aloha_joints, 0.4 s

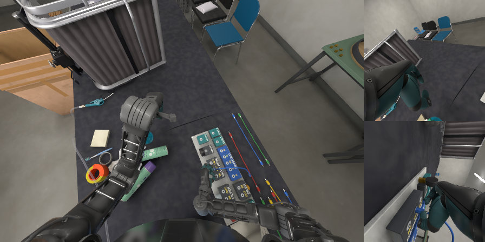R joints -2 36 -87 104 -58 -99 50, 205 -198 72, 35 -77 -53, 91 41 0, 11, tips 17 29 107, 17 66 108, 6 43 74, -10 40 67. L joints 20 1 -27 131 -7 -115 23, 451 91 419, 0 0 -100, -100 0 0, 11, tips 18 -28 106, 18 -65 107, 6 -43 75, -10 -41 66. Torso joints 507. Base. Head 0 69. Camera 216 0 896, 36 0 -93, 0 -100 0
[0.352, 0.021, -0.475, 2.284, -0.127, -2.009, 0.408, 0.11, 0.018, -0.028, 0.106, 0.018, -0.065, 0.107, 0.006, -0.043, 0.075, -0.010, -0.041, 0.066, -0.031, 0.621, -1.519, 1.809, -1.017, -1.722, 0.876, 0.11, 0.017, 0.029, 0.107, 0.017, 0.066, 0.108, 0.006, 0.043, 0.074, -0.010, 0.040, 0.067, 0.507, 0.000, 0.000, 0.000, 0.000, 1.200]

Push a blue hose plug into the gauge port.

[0.352, 0.021, -0.475, 2.283, -0.126, -2.008, 0.408, 0.12, 0.017, -0.028, 0.106, 0.018, -0.065, 0.107, 0.006, -0.043, 0.075, -0.010, -0.041, 0.066, -0.052, 0.746, -1.587, 2.004, -0.979, -1.507, 0.942, 0.11, 0.017, 0.029, 0.107, 0.018, 0.066, 0.108, 0.006, 0.043, 0.074, -0.010, 0.040, 0.066, 0.507, 0.000, 0.000, 0.000, 0.000, 1.200]
